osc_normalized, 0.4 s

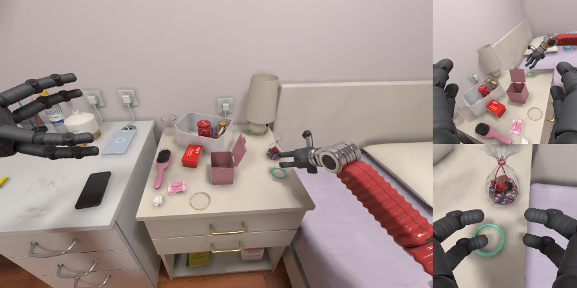R 689 -333 754, 75 12 -65, 16 -99 0, 45, tips 18 -31 132, 18 31 132, -18 31 132, -18 -30 132. L 470 219 1078, 50 -86 -7, -81 -44 -39, 126, tips 18 74 147, 18 -74 147, -18 -74 147, -18 74 147. Camera 161 -6 1224, 81 -6 -59, -7 -100 0

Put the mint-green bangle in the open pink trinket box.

[0.071, 0.035, -0.241, -0.011, 0.017, 0.001, 0.45, 0.000, 0.055, -0.005, 0.000, -0.043, -0.007, 0.000, -0.043, -0.007, 0.000, 0.047, -0.004, 0.000, 0.000, 0.000, 0.000, 0.000, 0.000, -1.00, 0.000, 0.000, 0.000, 0.000, 0.000, 0.000, 0.000, 0.000, 0.000, 0.000, 0.000, 0.000]
